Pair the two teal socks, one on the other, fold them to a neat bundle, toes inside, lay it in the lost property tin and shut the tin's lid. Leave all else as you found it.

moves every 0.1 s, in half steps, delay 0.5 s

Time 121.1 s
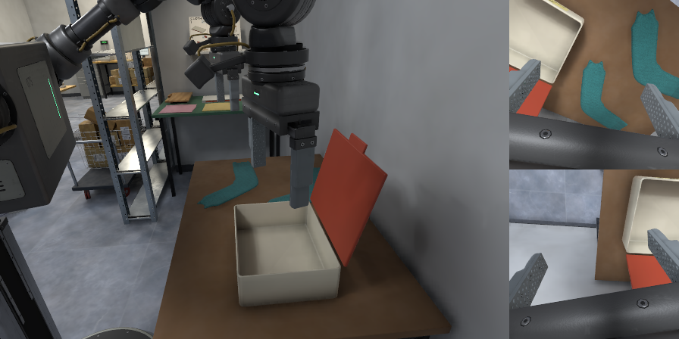C525 R507545335500600500463500593110e460463296 L483543441500600500463500593110e430471474

hold
B500500503
B500500512
B500500525
R500498504 L500500504 B500500537
R500498507 L498500506 B500500548
L498500506 B500500556
L498500503 B500500564
R499500502 B500500569
R499500502 B500500573
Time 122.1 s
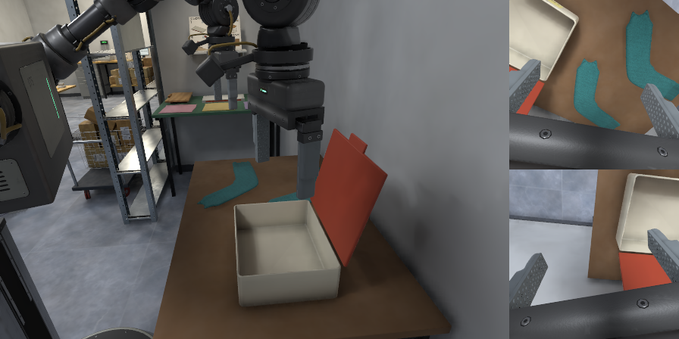C525 R510545343500600500458500591110e463464299 L480543446500600500458500591110e427471476

B500500576
B500500575
B500500572
B500500570
B500500562
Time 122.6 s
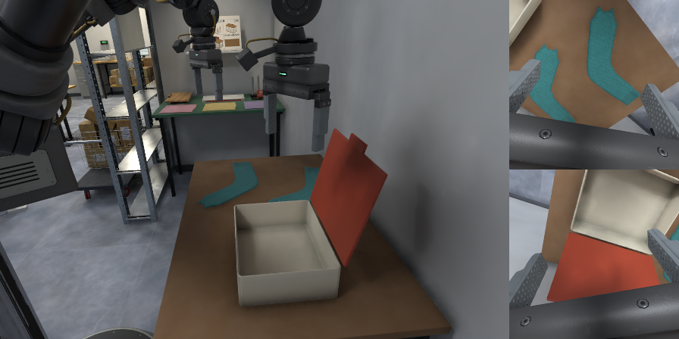C525 R518545380500600500438500578110e482463325 L464543474500600500438500578110e407471489

B500500554
B500500546
B500500535
R500500496 B500500523
L502498497 B500500511
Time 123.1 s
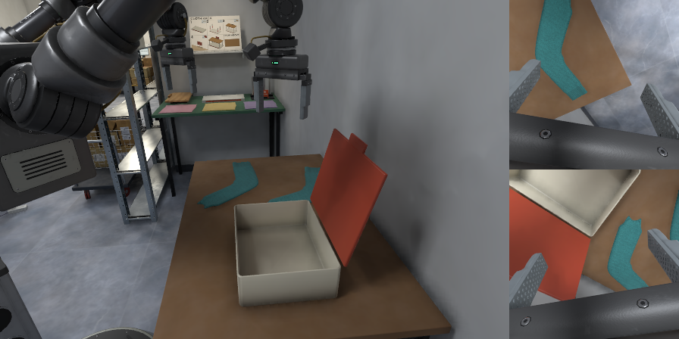C525 R515545425500600500419500558110e496463362 L437543500500600500419500558110e378471498

R503500495 B504500502
B513500499
L503502502 B525500499
B537500500
R502504511 B547500500
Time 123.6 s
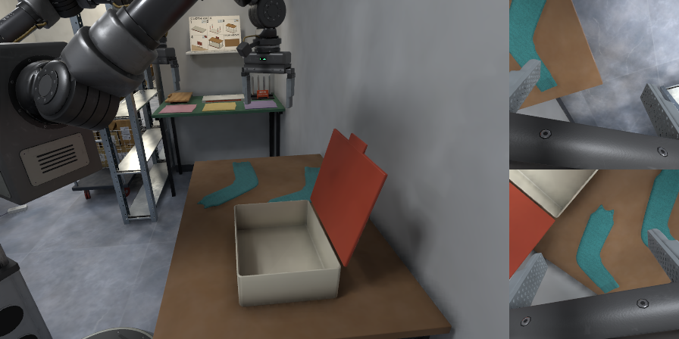C525 R509545446500600500411500546110e499463384 L422543509500600500411500546110e361471500

B554500499
B560500499
B563500500
B563500500
B561500500
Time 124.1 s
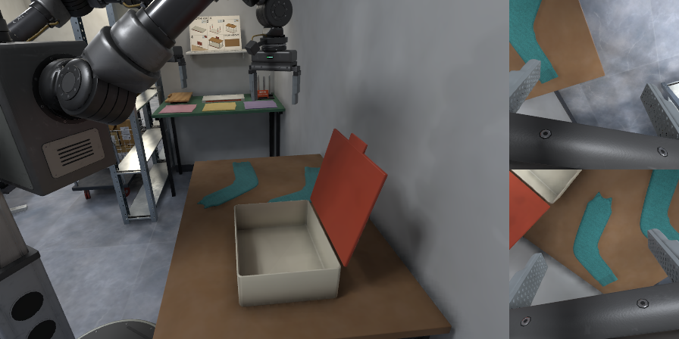C525 R515545456500600500411500546110e504464393 L428543520500600500411500546110e365471509

B557500500
B550500500
B541500500
B532500500
B520500500
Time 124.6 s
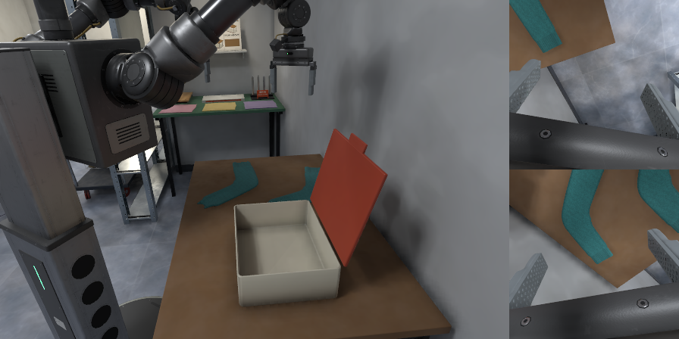C525 R531545486500600500411500546110e519464422 L444543550500600500411500546110e380471538

B508500499
B501500494
B499500485
B499500473
B500500463
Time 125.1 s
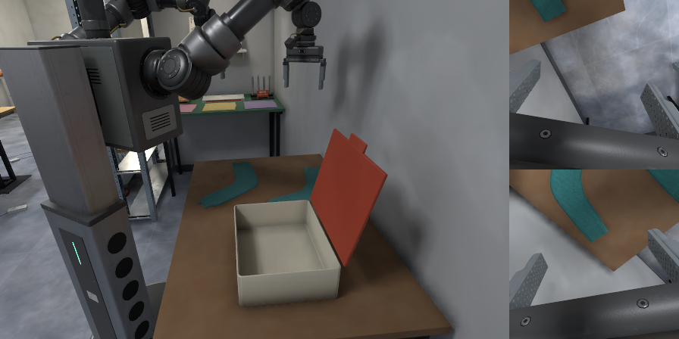C525 R542546508500600500411500546110e532463446 L455544572500600500411500546110e393471562

R506502499 L506502499 B500500453
B500500445
L500498496 B500500438
R496498495 B500500432
B500500428
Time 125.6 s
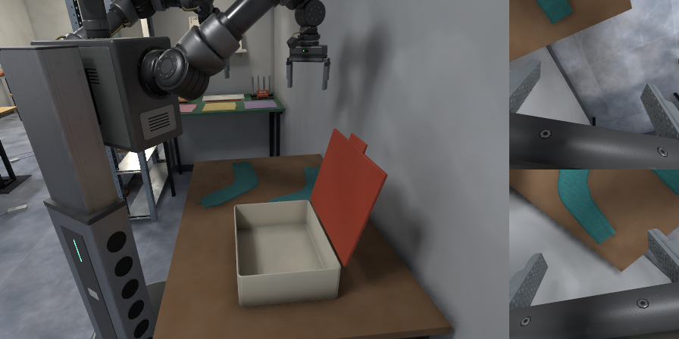C525 R545545496500600500415500553110e531463436 L463543566500600500415500553110e401471562

L500500500 B500500424
R500500500 B500500422
B500500423
B500500424
L498498499 B500500429
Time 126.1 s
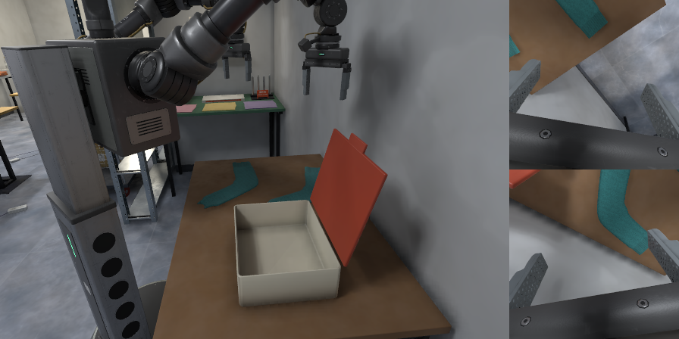C525 R551545457500600500430500572110e522464403 L488543546500600500430500572110e427471556

B500500432
B500500438
B500500447
R501498503 B500500455
L498500503 B500500464
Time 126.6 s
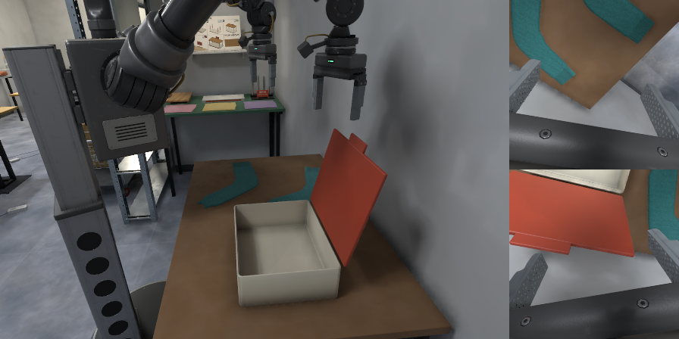C525 R546545416500600500452500588110e506464373 L509543517500600500452500588110e450471545

B500500474
R500500504 L500500504 B500500486
R501500506 L500500504
hold
hold
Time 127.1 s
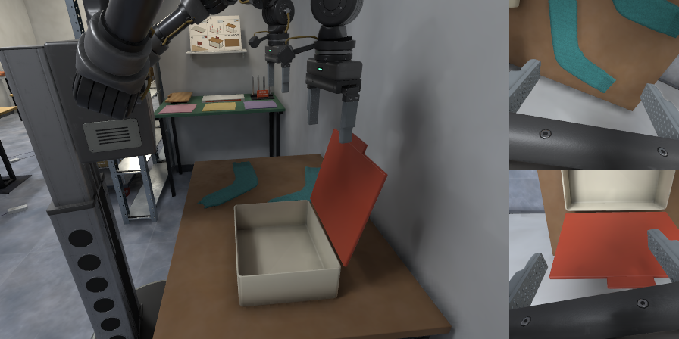C525 R533545383500600500472500596110e482464348 L520543490500600500472500596110e470471528

hold
hold
hold
hold
R499498494
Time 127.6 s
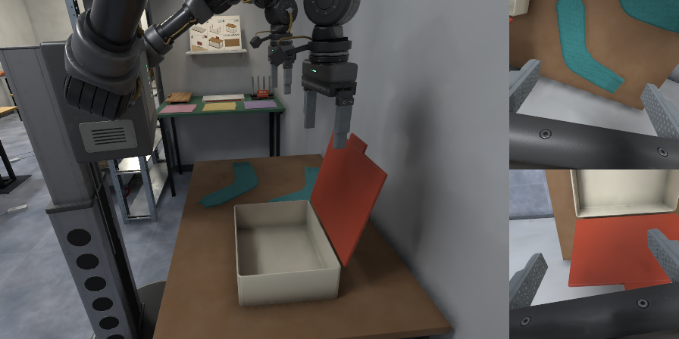C525 R532545380500600500475500597110e480463346 L520543487500600500475500597110e472471526

R497498486501502498500
R494498475504506498500
R493500467504506498500e478506472
R491502459504508498500e473506468
R488504452505508496500e465510461
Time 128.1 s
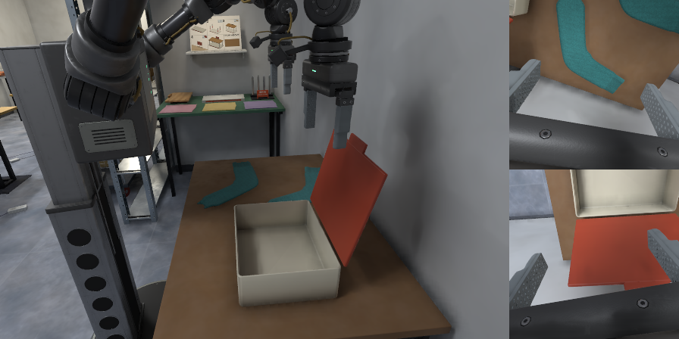C525 R532545380500600500475500597110e480463346 L520543487500600500475500597110e472471527

R485506450508510495500e461516454
R481510445509510496500e458522447
R477518443511510498500e457530444
R473526445513510499500e454538442
R472534451514508497500e452548441
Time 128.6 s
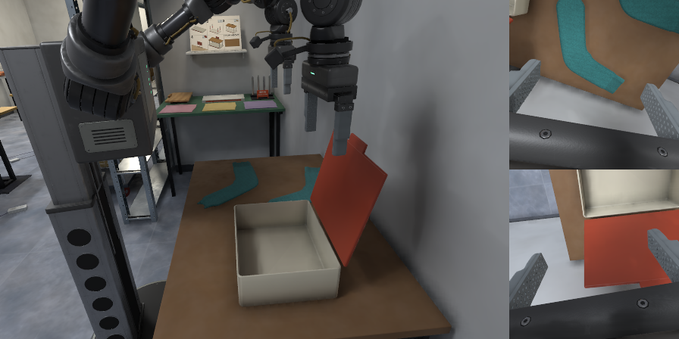C525 R530545372502600503480497598110e475465341 L520543487500600500475500597110e472471527

R470542457515508498500e453558439
R468550468520506498500e457568442
R468560480522504500500e461576446
R470568495522500500500e467586451
R473574513523496501500e477594457
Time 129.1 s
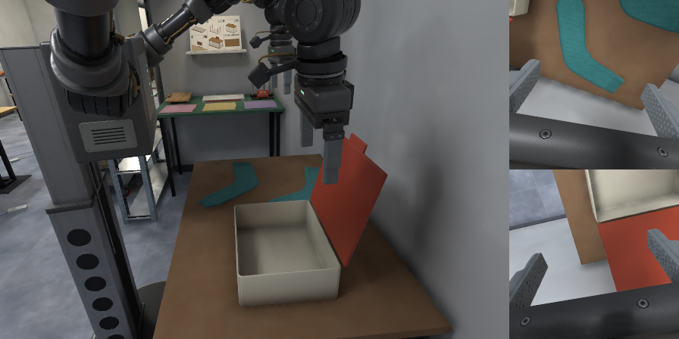C525 R524551357506599514488487598110e462474324 L520543487500600500475500597110e472471527

R477578535526492500500e488602464
R482578555526488500500e501610472
R485576576529484499500e512612484
R489570595527478498500e528610494
R491562615527474498500e541610507
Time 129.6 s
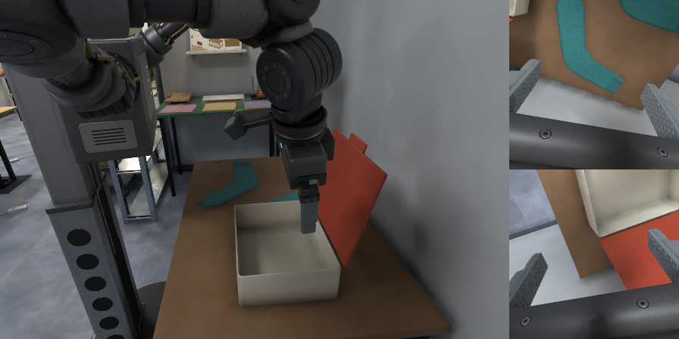C525 R517564353507595530491470595110e454490313 L520543487500600500475500597110e472471527

R492550628524468496500e557606522
R491540641523464493500e571590533
R489528647520460491500e580576546
R484516651518456490500e593562559
R478506650515452488500e598546570
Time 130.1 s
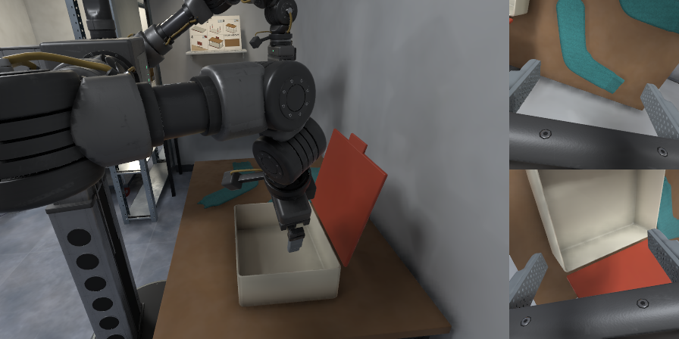C525 R513584371502585553478449583110e455517307 L520543487500600500475500597110e472471527

R471498645512450484500e600530578
R465490637507448481500e600508585
R461488625501448479500e601492595
R457486608498448477500e596472599
R457488594496446476500e588456601
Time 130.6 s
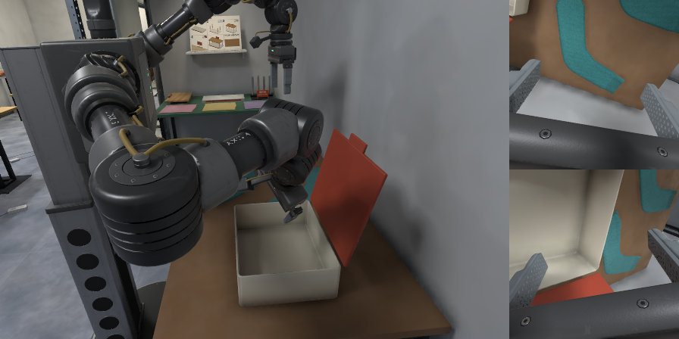C525 R510592407485574565449438560110e474540316 L520543487500600500475500597110e472471527

R459488576493448474500e579440603
R462492559487450473500e568430605
R466496542485454471500e558418599
R476498527483456470500e542412593
R484500514481460471500e531410589
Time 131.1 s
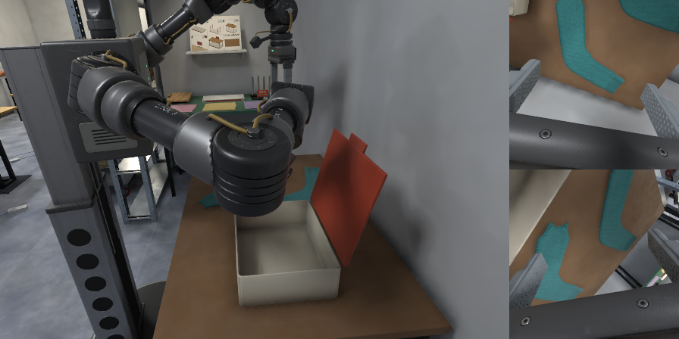C525 R499589441469577555416450523110e503538344 L520543487500600500475500597110e472471527

R493498503479462470500e520406591
R502500494478466472500e510408585
R509498487478468472500e501412581
R515496481477472473500e493414574
R521492475477476473500e487414565
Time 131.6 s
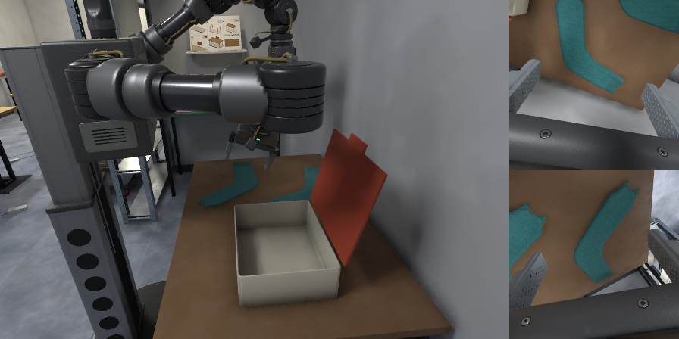C525 R492588451472591531404474491110e516518369 L520543487500600500475500597110e472471526

R523490472477480476500e482422558
R524488473481482478500e479434551
R523488475482486479500e480442546
R522488476483488482500e480452542
R520488480485490486500e480458535
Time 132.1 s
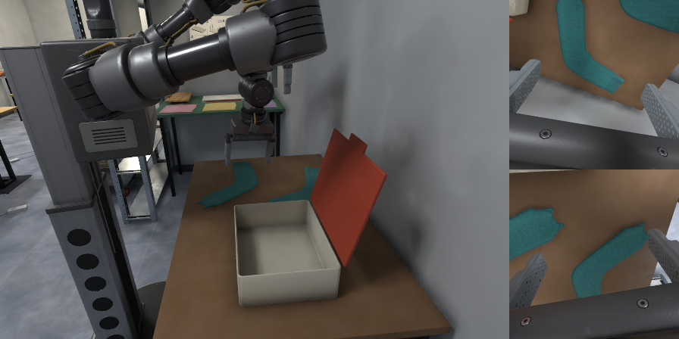C525 R495588447491599507406493468110e516496388 L520543487500600500475500597110e472471527

R518488483489492488500e481466526
R515490488492494490500e485474519
R511492490494496494500e490480512
Re496490507
R501498498498500499500
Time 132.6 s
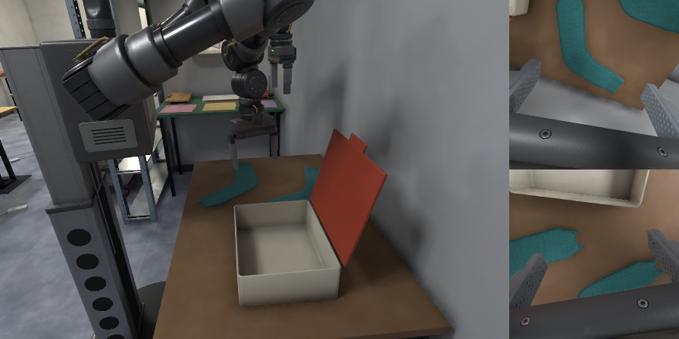C525 R500585441506599492410502457110e512484397 L520543487500600500475500597110e472471527

hold
hold
R502506504500500500497 L505510508499502497497e500500507
R504512509500500500490 L514524516499504497489e499502513
R506522516 L529546533499506494500e508516529
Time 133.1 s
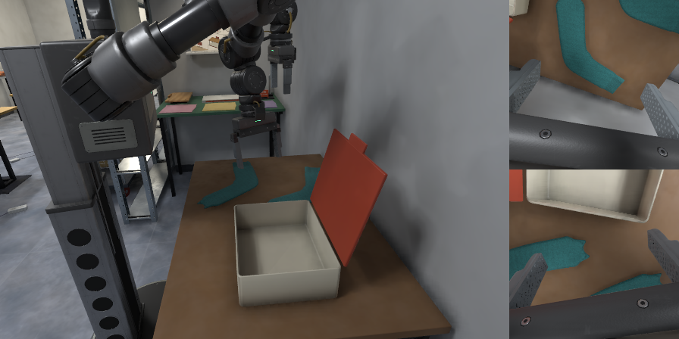C525 R503583439512598487411505454110e509478401 L520543487500600500475500597110e472471527

R509528523500500500484 L541566547498508492490e517534544
R513538532 L552586559496512488500e523550557
R516544539500500500488 L558598565497514486490
R516550541 L560600569498514485500
R516552541501500498488 L560600569498514485489
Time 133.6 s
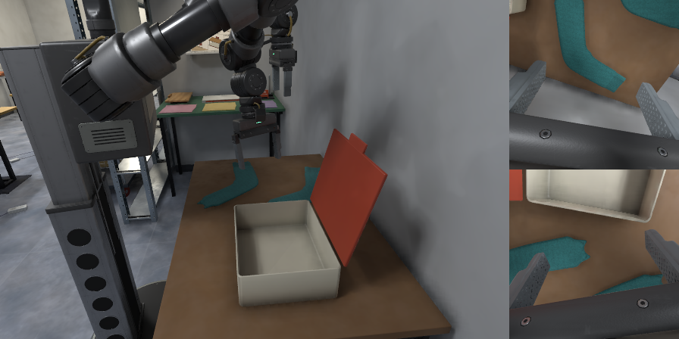C525 R504586440512598487411505454100e510480404 L523548490502600500477501597099e473472529

R516554541 L561600568498514485500
R516554541500500500489 L560600566499514483490e518582547
R516558541500500500500 L560602569499514483500
R515558540501500498490 L560602569501512484490
R513560535 L560602569501512484500
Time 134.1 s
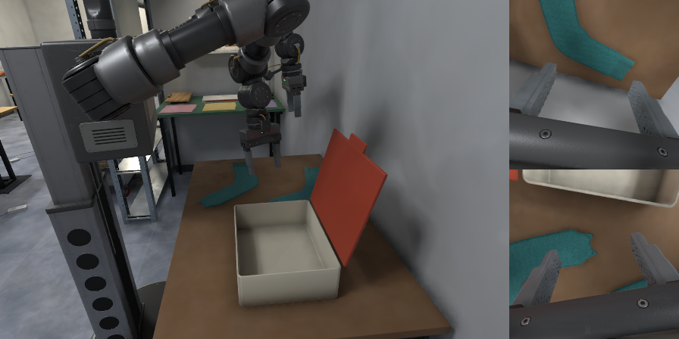C525 R507596449512598487411505454069e513487411 L536569505512599497487504599072e477484540

R512558526500500500497 L558600565501514484492
R506554516 L552604559501514484500
R503548507e507554504 L544604547500510486500
R499538502501500498500e508546495 L527592529500506488500
R499528497 L511572512502504494500
